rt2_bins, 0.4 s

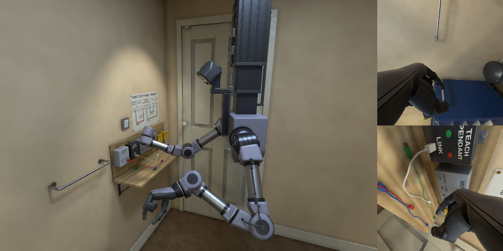R 571 -398 1007, -59 -56 -57, 78 -57 -25, 16, tips 15 25 125, 22 68 125, 5 44 74, -11 40 66, -27 38 60. L 459 442 996, 38 65 -66, -92 32 -22, 16, tips 15 -25 124, 22 -68 126, 5 -43 74, -11 -40 66, -27 -38 59. Base. Camera 295 1108 1532, 1 -97 -24, -100 -1 0

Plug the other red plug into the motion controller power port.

0 118 123 120 121 133 126 213 128 128 128 128 128 128 128 128 128 128 128 128 128 128 128 128 128 128 128 128 128 213 128 128 128 128 128 128 128 128 128 128 128 128 128 128 128 128 128 128
